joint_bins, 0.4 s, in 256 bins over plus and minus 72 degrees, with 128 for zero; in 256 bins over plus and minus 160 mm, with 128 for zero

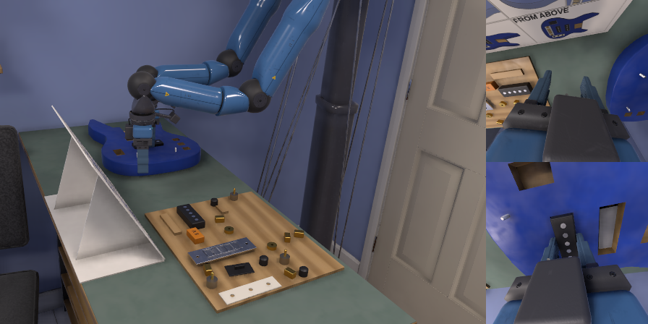R joints -24 25 68 0 -92 5, 539 -8 62, 0 0 -100, 33 -94 0, 37. L joints 8 21 82 0 -103 -8, 556 282 109, 0 -1 -100, -1 -100 1, 59. Torso joints 819. Base. Camera 556 1507 652, -21 -89 -40, -98 20 7

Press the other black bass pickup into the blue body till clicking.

128 128 130 128 126 128 130 128 128 128 128 128 128 160 128 128 128 128
